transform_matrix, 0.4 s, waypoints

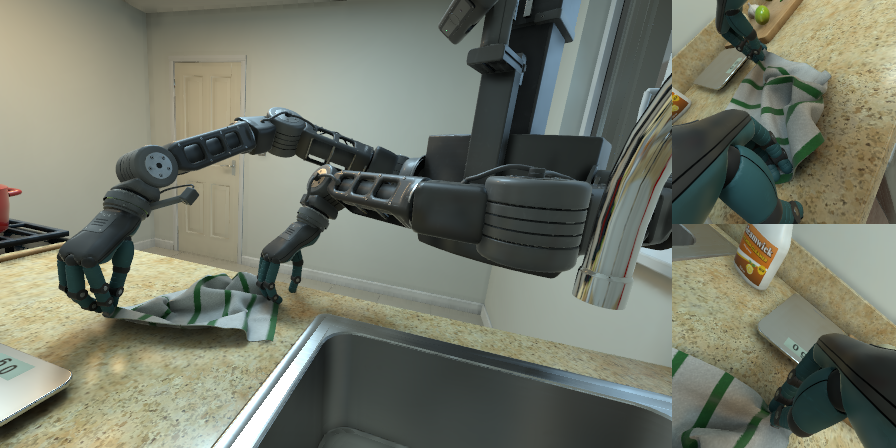R 690 -281 948, 1 0 -100, 81 58 0, 0, tips 15 40 125, 22 50 126, 4 48 126, -13 47 121. L 419 -220 926, -7 0 -100, -100 6 7, 30, tips 15 -24 124, 21 -69 125, 4 -69 125, -12 -70 122. Base. Camera 745 244 1187, -69 -70 -21, -72 69 9
right matrix: -0.581 0.814 0.006 0.690 0.814 0.581 0.000 -0.281 -0.004 0.005 -1.000 0.948; gripper: 0.000; thumb: 0.015 0.040 0.125; index: 0.022 0.050 0.126; middle: 0.004 0.048 0.126; ring: -0.013 0.047 0.121
left matrix: -0.056 -0.996 -0.075 0.419 -0.998 0.056 0.002 -0.220 0.002 0.075 -0.997 0.926; gripper: 0.030; thumb: 0.015 -0.024 0.124; index: 0.021 -0.069 0.125; middle: 0.004 -0.069 0.125; ring: -0.012 -0.070 0.122
base: 0.000 0.000 0.000

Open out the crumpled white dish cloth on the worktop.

right matrix: -0.581 0.814 0.006 0.686 0.814 0.581 0.000 -0.320 -0.004 0.004 -1.000 0.947; thumb: 0.020 0.077 0.104; index: 0.018 0.028 0.114; middle: 0.005 0.037 0.119; ring: -0.013 0.047 0.122
left matrix: -0.091 -0.992 -0.085 0.408 -0.996 0.090 0.011 -0.211 -0.003 0.086 -0.996 0.942; thumb: 0.015 -0.025 0.125; index: 0.021 -0.068 0.125; middle: 0.004 -0.070 0.126
